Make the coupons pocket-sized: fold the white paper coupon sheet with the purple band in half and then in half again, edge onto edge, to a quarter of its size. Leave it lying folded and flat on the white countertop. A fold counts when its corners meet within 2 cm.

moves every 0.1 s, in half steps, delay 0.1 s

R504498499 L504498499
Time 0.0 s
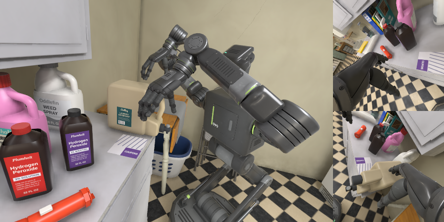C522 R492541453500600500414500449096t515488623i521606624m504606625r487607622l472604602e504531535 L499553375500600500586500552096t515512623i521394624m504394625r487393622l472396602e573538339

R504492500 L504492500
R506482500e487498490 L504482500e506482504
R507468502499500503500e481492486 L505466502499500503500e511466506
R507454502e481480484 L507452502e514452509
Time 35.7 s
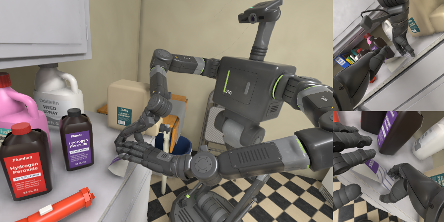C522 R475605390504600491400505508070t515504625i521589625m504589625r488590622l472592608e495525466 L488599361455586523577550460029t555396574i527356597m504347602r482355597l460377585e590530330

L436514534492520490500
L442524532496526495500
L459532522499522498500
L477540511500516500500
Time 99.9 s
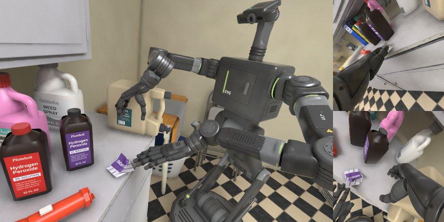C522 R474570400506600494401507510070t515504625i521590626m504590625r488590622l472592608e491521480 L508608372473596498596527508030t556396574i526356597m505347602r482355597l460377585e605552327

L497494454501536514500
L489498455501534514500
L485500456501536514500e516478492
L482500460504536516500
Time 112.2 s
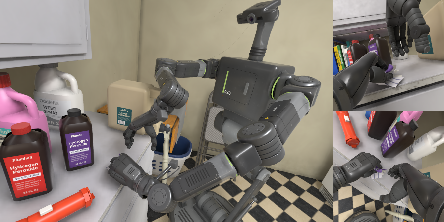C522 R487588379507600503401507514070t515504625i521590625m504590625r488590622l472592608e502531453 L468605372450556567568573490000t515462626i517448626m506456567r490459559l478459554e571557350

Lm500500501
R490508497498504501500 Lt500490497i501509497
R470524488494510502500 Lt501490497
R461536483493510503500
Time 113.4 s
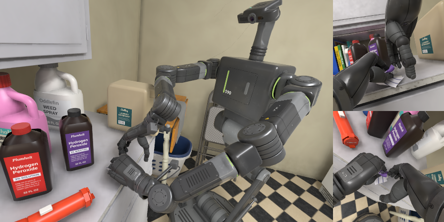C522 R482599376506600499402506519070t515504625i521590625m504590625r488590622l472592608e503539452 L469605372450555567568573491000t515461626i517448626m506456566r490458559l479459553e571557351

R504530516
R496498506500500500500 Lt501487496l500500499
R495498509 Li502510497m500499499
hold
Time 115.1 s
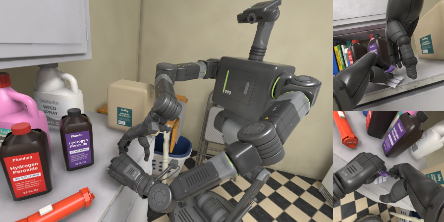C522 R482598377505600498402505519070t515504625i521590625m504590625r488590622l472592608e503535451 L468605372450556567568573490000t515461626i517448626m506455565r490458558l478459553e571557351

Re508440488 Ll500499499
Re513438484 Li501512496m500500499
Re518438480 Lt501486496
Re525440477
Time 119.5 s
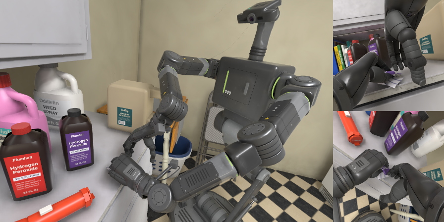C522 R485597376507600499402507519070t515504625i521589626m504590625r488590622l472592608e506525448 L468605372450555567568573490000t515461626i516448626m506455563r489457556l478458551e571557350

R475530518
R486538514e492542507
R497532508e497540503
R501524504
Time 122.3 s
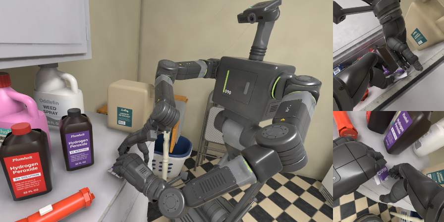C522 R482605378505600499402506519070t515504625i521589625m504589625r488590622l472592608e504534451 L476601362436560548549580466013t516474623i515435626m506456574r490460566l479461560e581552339

L549494487505502479500t499512500i500492500
L538500493501502480500t500504500i500494500
L521500498499502486500t500501500
L509500501t500498501
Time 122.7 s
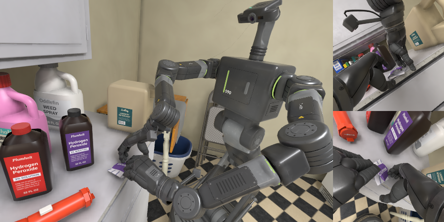C522 R482605378505600499402506519070t515504625i521590625m504589625r488590622l472592608e504534451 L484601360444566549559574467026t515483624i515427626m506456574r490460566l479461560e587546334

Ri500500501
hold
Rm500501501 Lt500499500
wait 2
L497498503
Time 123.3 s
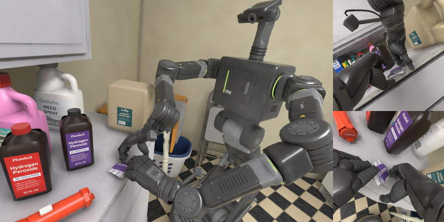C522 R482605378505600499402506519070t515504625i521590626m504589625r488590622l472592608e504534451 L484601360444567549559574467025t515481625i515426626m506456574r490460566l479461560e587545334

hold
hold
hold
hold
Re505482490
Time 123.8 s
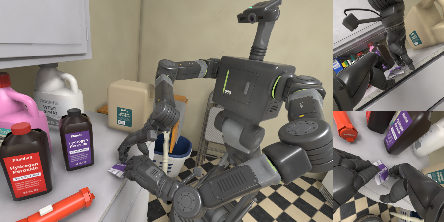C522 R482605378505600499402506519070t515504625i521589626m504589625r488590622l472592608e504534451 L484601360444567549559574467025t515481625i515426626m506456574r490460566l479461560e586545334

Re509462486
Rm501501500e515450479
Ri500500499e519450477
R503506503e526454473
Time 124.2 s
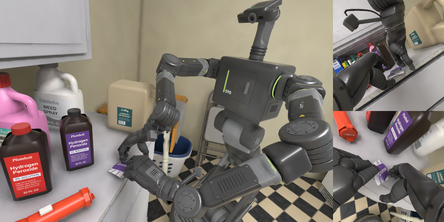C522 R482605378505600499402506519070t515504625i521590625m504589625r488590622l472592608e506525447 L484601360444567549559574467025t515481625i515426626m506456574r490460566l479461560e586545334

Re530454473
Re533454470
Re539454467
Ri499499501e538464470
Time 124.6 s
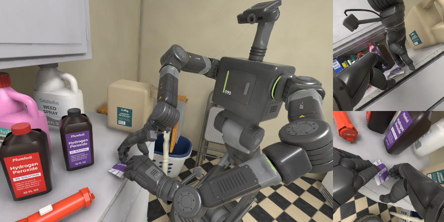C522 R482605378506600499402506519070t515504625i521590625m504590625r488590622l472592608e512516442 L484601360444567549559574467025t515481625i515426626m506456574r490460566l479461560e586545334

Rm500501502e533474474
hold
L500498504
Ri500499500
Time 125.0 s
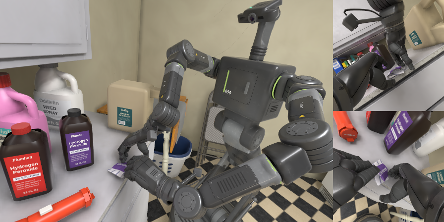C522 R482605378505600499402506519070t515504625i520589626m504590626r488590622l472592608e516512439 L484601360444567549559574467025t515481625i515426626m506456574r490460566l479461560e586545334

hold
Ri501499500
R501506504i501500500
R493506503
R483504505
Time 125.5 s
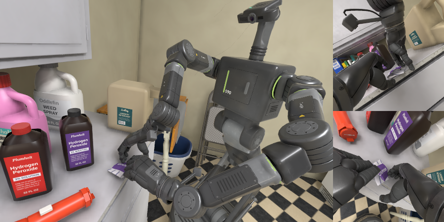C522 R481605378506600499402506519069t515504625i521589625m504589626r488590622l472592608e516512439 L484601360444567549559574467025t515481625i515426626m506456574r490460566l479461560e586545334

R474504504m500503500e480526510
R470504505i500501500m500505500e478528511
R478504504e483522511 L499500498
R489498504i500502500m500505501e487514510 L500498496497498499500
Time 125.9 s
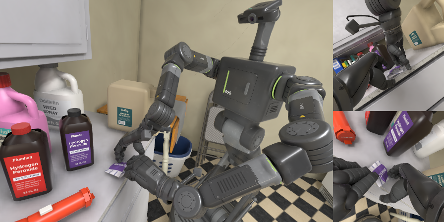C522 R476605378506600499402506519068t515504625i521588625m504588625r488590622l472592608e513515441 L484601360444567549559574467025t515481625i515426626m506456574r490460566l479461560e586545334

R496482506e485502512 L500498496
R499460509i500502500e480490521 L500500496497498497500
R502436516m500499500e473478534 L500498496
R504424522i500499500m500498499e470472544 L500498496499498498500
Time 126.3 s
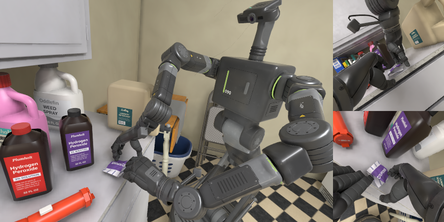C522 R476601379507600499402507519072t515504625i521590626m504592626r488590622l472592608e509513446 L483602359445568548560572466025t515481625i515426626m506456574r490460566l479461560e586544334

R504424526i500499500m500498499e469478547 L500498496499496498500
R503434525e475482540 L500498496
R500460517e485492523 L501498497497498499500
Re494502507
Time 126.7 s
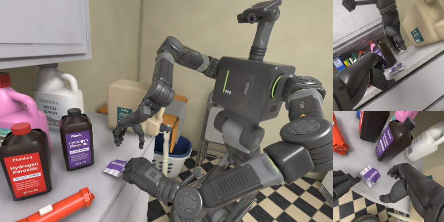C522 R476587383507600498402507519070t515505625i521589625m504590625r488590622l472592608e505509454 L483602357445569546562572467025t515481625i515426626m506456574r490460566l479461560e587544333

hold
hold
hold
hold
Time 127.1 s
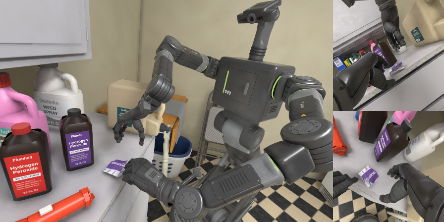C522 R476587383507600499402507519070t515505625i521589625m504590625r488590622l472592608e504509454 L483602357445570546562571467025t515481625i515426626m506456574r490460566l479461560e587544333

hold
R500498506 L501498504
hold
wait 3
Re514482486
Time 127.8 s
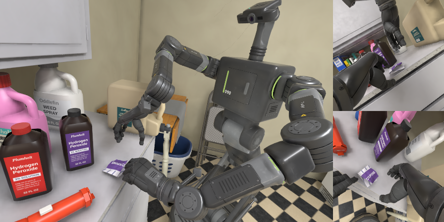C522 R476587383507600499402507519070t515505625i521589625m504590625r488590622l472592608e504509454 L483602357445570546562571467025t515481625i515426626m506456574r490460566l479461560e587544333

Re526466479
R503496501e535458473 L501496504
Re538462470
Re540464471
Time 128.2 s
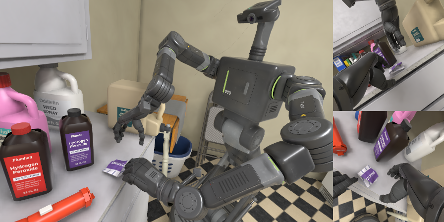C522 R476587383507600499402507519070t515505625i521589625m504590625r488590622l472592608e510502450 L483602357445570546562571467025t515481625i515426626m506456574r490460566l479461560e587544333

Re538472472
R500498504
hold
hold
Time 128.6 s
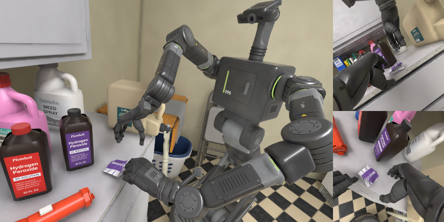C522 R476587383507600498402507519070t515505625i521589625m504590625r488590622l472592608e515498447 L483602357445570546562571467025t515481625i515426626m506456574r490460566l479461560e587544333

R497500503502500499500 L503500507499500503500
R487508499505490496500 L515510522494500513500t500502500i499497500
R476516494510480492500e474544506 L528522538492500523500
R469520493511472489500e462560513 L522530545493500520500i500498500
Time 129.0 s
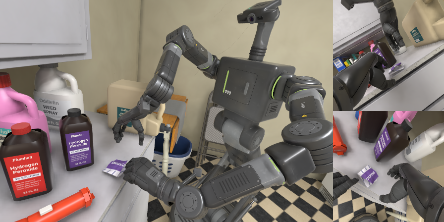C522 R474588383509600501402508515070t515505625i521589625m504590625r488590622l472592608e513501447 L485603359441568544558573465026t515481625i515425626m506456574r490460566l479461560e590547332

R467522494511470489500e463566510 L505530545
R472526494511472489500e475564503 L485526538
R481528490511472489500e489560494 L478522530
R487528488510472492500e491564488 L480518521
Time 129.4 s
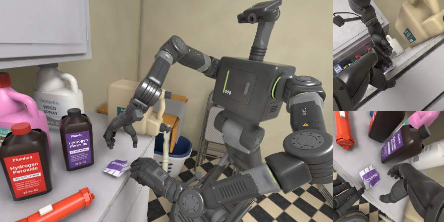C522 R469593381515598511401516497070t515505625i521589625m504590625r488590622l472592608e508513448 L485609367437565543553576464028t515482625i515424626m506456574r490460566l479461560e588553335

R492528486508474493500e497564488 L489514511e488510513
R499530487505484496500e502558488 L497510503e491508510
R507532491e506548487 L501510504e494506507
R509522494
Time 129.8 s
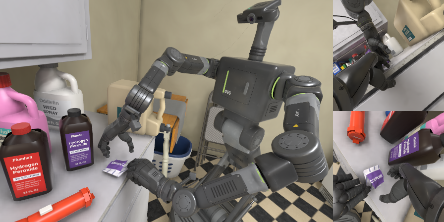C522 R467599379518597519404521484070t515505625i521589625m504590625r488590622l472592608e507524446 L483612369437565543553576464028t515482625i515423626m506456574r490460566l479461560e586555337

R504510500500500500500
hold
Li500502500
hold
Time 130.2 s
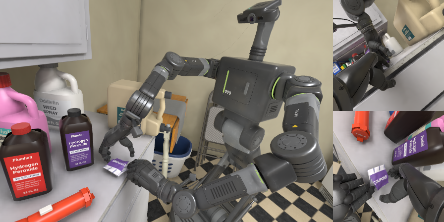C522 R468601378518597519404521484070t515505625i521589625m504590625r488590622l472592608e508526446 L483613369437564543553577464028t515482625i515422626m506456574r490460566l479461560e586555337

R506496504 Li500503500
R512494502 L501500502
R516492502e495504504
R518490502e494506507 Li500503499
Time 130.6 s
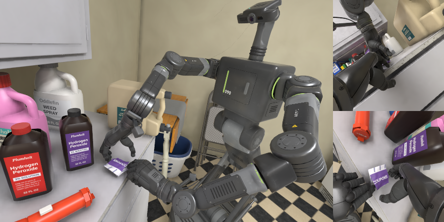C522 R470601378517597519404521484070t515505625i521589625m504590625r488590622l472592608e507525446 L483613369437564543553577464028t515483625i515422626m506456574r490460566l479461560e586555337

R519490503 Li500504499
R519490503
R517490504 L501500502
hold
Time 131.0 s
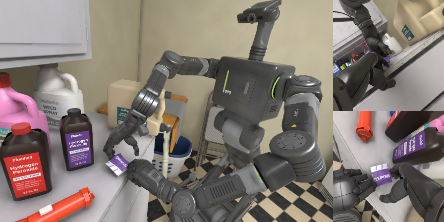C522 R473599378517597519404521484070t515505625i521589625m504590625r488590622l472592608e506524448 L483613369437564543553577464028t515483625i515422625m506456574r490460566l479461560e586555337

hold
Li500505500
Li501505500
hold
Li501505500
R501498502
Li500506500
R503498501
R501498502
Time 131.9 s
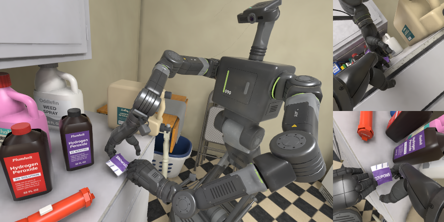C522 R474599378518597519404521484070t515505625i521589625m504590625r488590622l472592608e506524448 L483613369437564543553577464028t515483625i515423626m506456574r490460566l479461560e586555337

R501498502
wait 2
Re505492496 Li501506499
Re510480487
Re518472484
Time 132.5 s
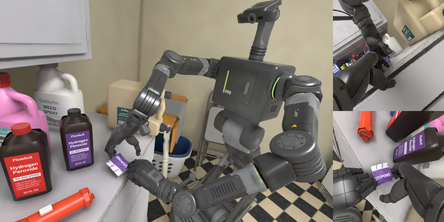C522 R474599378518597519404521484070t515505625i521589625m504590625r488590622l472592608e507522447 L483613369437564543553577464028t515483625i515423625m506456574r490460566l479461560e586555337

Re521468483
Re522472480
Re526472479
Re528474478
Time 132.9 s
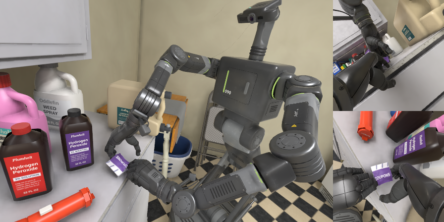C522 R474599378518597519404521484070t515505625i521589625m504590625r488590622l472592608e511516443 L483613369437564543553577464028t515483625i515423625m506456574r490460566l479461560e586555337

Re527478481
Li501506500
hold
Li501507500
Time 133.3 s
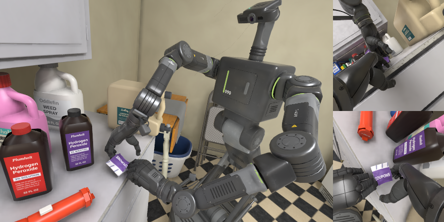C522 R474599378518597519404521484070t515505625i521589625m504590625r488590622l472592608e515513441 L483613369437564543553577464028t515483625i515423625m506456574r490460566l479461560e586555337

hold
hold
R500508504
R498518507 Li500506499
R497522508
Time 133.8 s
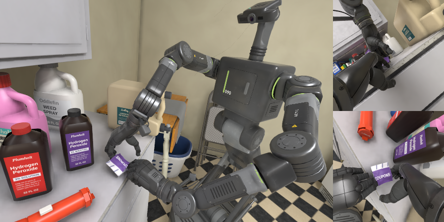C522 R473601378518597519404521484070t515505625i521589625m504590625r488590622l472592608e514514441 L483612369436564543553577464028t515483625i515424626m506456574r490460566l479461560e586555337

R497518508e490520506
R498516507e488520509
R500512504e491518506
Re494514502
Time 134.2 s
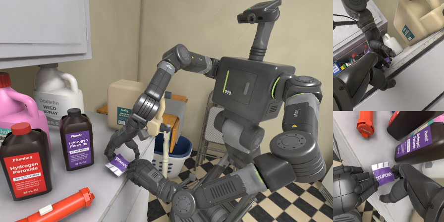C522 R473604379517597519403520484070t515505625i521588625m504590625r488590622l472592608e512517442 L483613369437564543553577464028t515483625i515424625m506456574r490460566l479461560e586556337

Li501506499
R501506504499500498500i500502500
hold
hold
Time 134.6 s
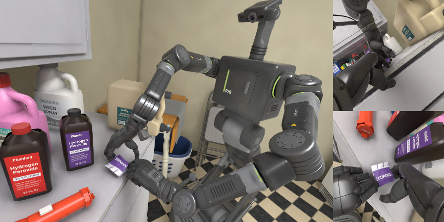C522 R473604379517597518403520484069t515505625i520588625m504590625r488590622l472592608e512517442 L483613369437564543553577464028t515483625i515424625m506456574r490460566l479461560e586555338

Ri501503500 L504494500
R502506506 L508484499
Ri501504500 L514474492
L518466491497498499500t500502500i500499500
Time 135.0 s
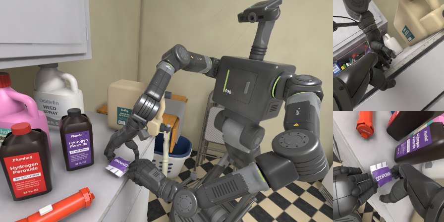C522 R472604379516597518403519484069t515505625i521587625m504590625r488590622l472592608e512517442 L484610368437565543553576464025t515483625i516429625m506456574r490460566l479461560e588553336

Ri501505500 L518460491494498490500t500504500i499492501
L515456494488496481500t500501500i499494501
Ri501505500 L513458495484496476500t500506500i499491501
Ri501506500 L512466497484496476500t500507500i500492500
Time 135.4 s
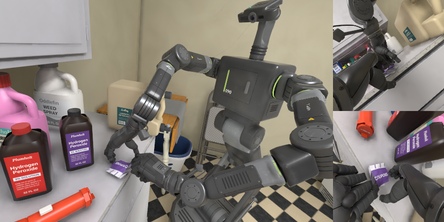C522 R473604379516597518403519484069t515505625i521588625m504590625r488590622l472592608e512517442 L488603366443573537562568460032t515486625i515421626m506456574r490460566l479461560e592543330

L508480499489498483500
hold
hold
Ri501506499
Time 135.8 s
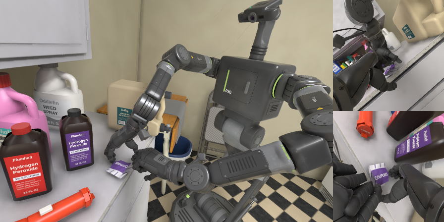C522 R473604379516597518403519484069t515505625i521588625m504590625r488590622l472592608e512517442 L489601365448579533567561458041t515492625i515415625m506456574r490460566l479461560e592537329

Ri501507499
hold
L499496503
Ri502508500
L498498501
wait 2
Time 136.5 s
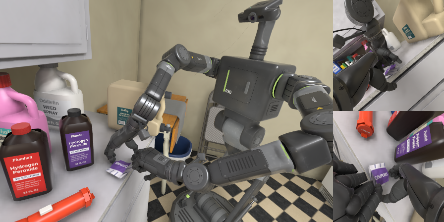C522 R473604379516597518403519484070t515505625i521588626m504590625r488590622l472592608e512517442 L489601365448579533567561458041t515492625i515415625m506456574r490460566l479461560e592536329

Ri501508499
hold
R501500504i501509499
R500488504i501509499e492504507
R498466505e486496514 L502496506501494502500
R496438506i500498500e482484524 L510494509502484506500
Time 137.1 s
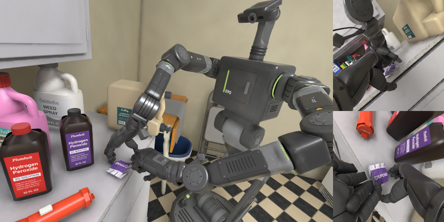C522 R472602379517597519404521484074t515505625i522597625m504590625r488590622l472592608e511517444 L488602365448579532567562459041t515492625i515415625m506456574r490460566l479461560e593538329

R499412509i499494501e481470527 L517490517504478509500
R504406516i499494501e477470535 L519496521504474509500
R505406517i499496500e478474537 L514498525503474507500
R505418517e483478533 L512498525502478506500
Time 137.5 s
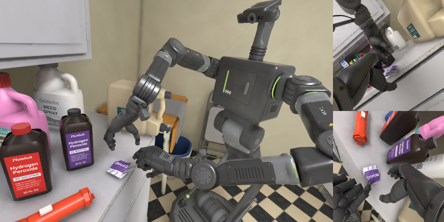C522 R473585381517597519403520484071t515504625i521590626m504590625r488590622l472592608e506510451 L491601368439575525569566471041t515492625i515415625m506456574r490460566l479461560e605553327

R505430517i500499500 L510496520500482506500
R507438519 L508496514501482508500
R507448517 L510496515501478508500
L513498521502472510500e543636603
